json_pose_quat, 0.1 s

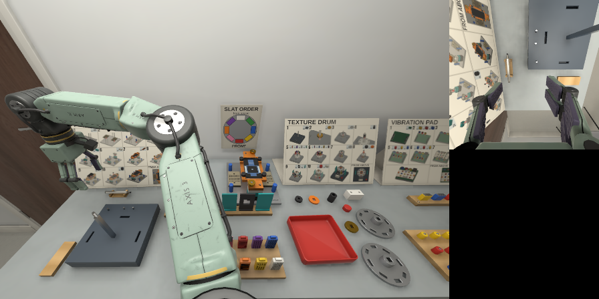R 613 458 178, 0 1 -100, -100 0 0, 80. Base. Head 0 36. Camera 244 0 557, 81 0 -59, 0 -100 0
{"arm": {"position": [0.613, 0.458, 0.178], "rotation": [0.002, -0.707, 0.707, 0.002], "gripper": 0.080}, "base": [0.000, 0.000, 0.000], "head": [0.001, 0.628]}

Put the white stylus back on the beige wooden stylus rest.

{"done": true}
